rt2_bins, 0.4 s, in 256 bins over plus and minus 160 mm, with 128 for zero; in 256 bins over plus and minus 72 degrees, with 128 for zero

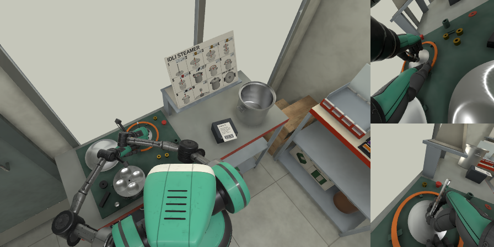R 620 -44 38, 37 -2 -93, -1 -100 1, 8, tips 15 37 124, 24 59 125, 6 60 124, -10 43 56, -22 42 51. L 528 82 10, -3 6 -100, -49 87 7, 27, tips 56 -104 74, 26 -141 100, 4 -152 104, -17 -145 98, -40 -121 88. Base. Camera -116 91 1252, 46 -28 -84, -52 -86 0

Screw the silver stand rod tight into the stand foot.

0 130 126 128 128 128 160 223 126 118 131 129 135 130 128 131 128 128 128 128 128 128 129 128 128 128 128 128 128 188 128 128 128 128 128 128 128 126 126 128 128 128 128 128 128 128 128 128
